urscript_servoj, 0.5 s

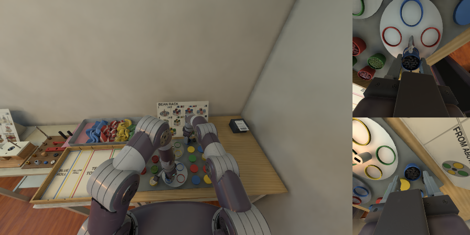R joints -8 81 -1 46 0 54 -49, 616 -111 70, 0 0 -100, 84 -55 0, 62. L joints -29 35 34 104 1 6 -24, 337 33 73, 0 0 -100, -80 -60 0, 48. Torso joints 805. Base. Camera 27 -3 866, 72 -2 -69, -3 -100 0
servoj([-0.1413, 1.4153, -0.0220, 0.8084, -0.0028, 0.9348, -0.8481]) # right
rq_move(87) # right
servoj([-0.5141, 0.6075, 0.5991, 1.8236, 0.0120, 0.1118, -0.4268]) # left
rq_move(125) # left
set_torso([0.805])
set_base([0.000, 0.000, 0.0000])

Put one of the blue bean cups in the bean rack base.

servoj([-0.1395, 1.5110, -0.0428, 0.7158, -0.0027, 0.9521, -0.8500]) # right
servoj([-0.5122, 0.6538, 0.6176, 1.7948, 0.0205, 0.0753, -0.4376]) # left
rq_move(152) # left
set_base([0.000, 0.000, 0.0002])
